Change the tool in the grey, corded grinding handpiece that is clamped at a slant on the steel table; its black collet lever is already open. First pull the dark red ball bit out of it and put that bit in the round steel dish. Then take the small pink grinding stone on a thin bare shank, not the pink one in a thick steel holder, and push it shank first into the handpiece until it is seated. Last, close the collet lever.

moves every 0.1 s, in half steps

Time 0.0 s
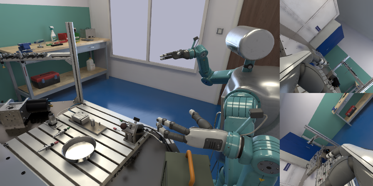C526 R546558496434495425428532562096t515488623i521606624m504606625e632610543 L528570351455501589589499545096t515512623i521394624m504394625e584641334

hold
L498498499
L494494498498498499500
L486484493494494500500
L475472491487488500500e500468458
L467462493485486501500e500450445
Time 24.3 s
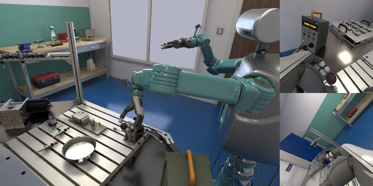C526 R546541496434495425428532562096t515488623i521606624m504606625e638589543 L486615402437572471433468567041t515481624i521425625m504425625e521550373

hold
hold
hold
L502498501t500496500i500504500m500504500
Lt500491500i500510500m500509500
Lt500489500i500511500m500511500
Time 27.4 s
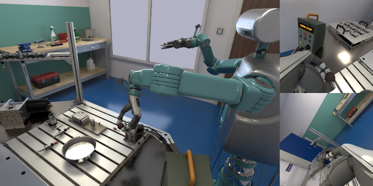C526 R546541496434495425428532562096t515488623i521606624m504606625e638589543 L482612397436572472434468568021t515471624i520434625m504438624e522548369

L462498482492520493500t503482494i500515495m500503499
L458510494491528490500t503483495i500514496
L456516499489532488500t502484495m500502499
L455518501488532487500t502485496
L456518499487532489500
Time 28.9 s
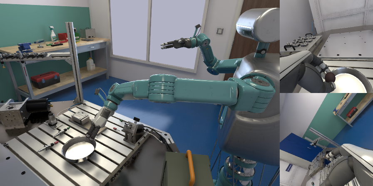C526 R546541496434495425428532562096t515488623i521606624m504606625e638589543 L447624396450586497504506600021t515472624i521434626m504438624e520559376

L448528499489532490500
L448532499490528492500
L455534495492522493500
L473522497497512497500
L490508499500504500500
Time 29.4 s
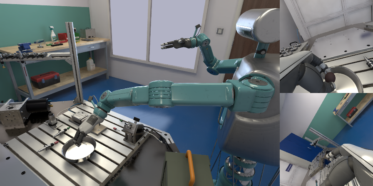C526 R545541496434495425428532562096t515488623i521606624m504606625e638589543 L435632395457590500526513596021t515472624i521434626m504438624e520567382

hold
L500500500
L499504502
L499518502
L499536502
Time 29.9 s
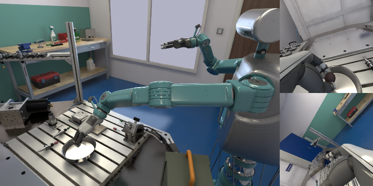C526 R546541496434495425428532562096t515488623i521606624m504606625e638589543 L435633395456590500527513596021t515472624i521434626m504438624e521568383

L497546501
L497544503t503486496
L497534501
L500522500
L500510500
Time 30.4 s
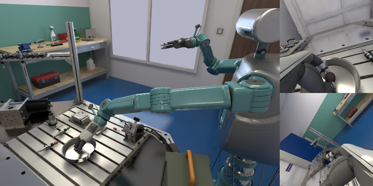C526 R546541496434495425428532562096t515488623i521606624m504606625e638589543 L434643395456590500527513596021t516472624i521434626m504438624e523576388

hold
L500500500
hold
Lt501490497i500510497m500501500
Lt500496499i500503499m500501500
Lt500501500i500499500m500499500
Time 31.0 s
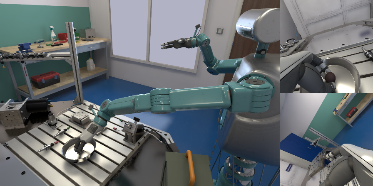C526 R546541496434495425428532562096t515488623i521606624m504606625e638589543 L435643395456590500527513596022t515473624i521433626m504438624e523577388

Lt500501500i500498500m500498500
Lt500502500i500498500m500497500
Lt500502500i500498500m500497500
Lt500505500i500495500m500493500
Lt500507500i500493500m500491501
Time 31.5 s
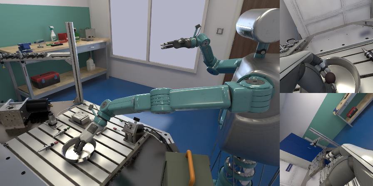C526 R546541496434495425428532562096t515488623i521606624m504606625e638589543 L435643395456590500527513596032t515477624i521428626m504432624e523577388

Li500495500m500492501
Lm500495501
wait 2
Lm500499500
L500498500
L500490500
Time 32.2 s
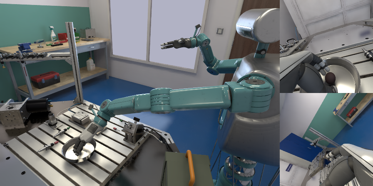C526 R546541496434495425428532562096t515488623i521606624m504606625e638589543 L435643395456590500527513596042t515481624i521425626m504425625e523577388

L501460503
L506432508499502497500
L519428526498508489500
L531442538498512482500
L523468531498508487500
